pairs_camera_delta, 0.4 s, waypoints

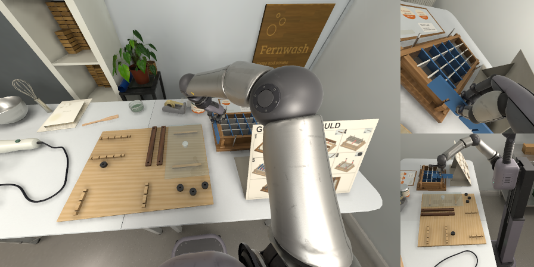R 61 -52 572, -1 66 75, 100 -5 5, 0, tips 12 34 104, 20 45 105, 5 46 105, -9 37 47. Base. Head -6 49. Camera 563, 0 -66 -75

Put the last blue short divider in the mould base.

position x=-2 y=+0 z=+0 rotation rx=+0.0 ry=+0.1 rz=-0.1 thumb thumb_x=+1 thumb_y=+14 thumb_z=-6 index index_x=-2 index_y=-7 index_z=-3 middle middle_x=+0 middle_y=-7 middle_z=-4 ring ring_x=+0 ring_y=-1 ring_z=+0 | base forward=+0 left=-32 turn_left=+0.0 | head pan=+0.0 tilt=-0.5
